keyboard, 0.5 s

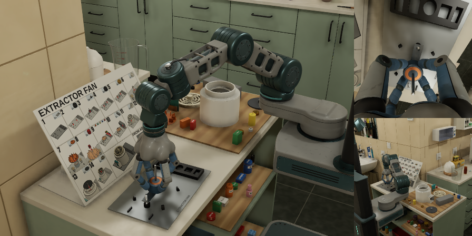R -70 741 1000, -1 100 0, 52 0 -85, 41, tips 0 -29 157, 30 0 157, 0 31 157, -31 0 157. Base. Camera 797, -1 47 88, 100 1 0

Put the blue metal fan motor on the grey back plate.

> f8 x15
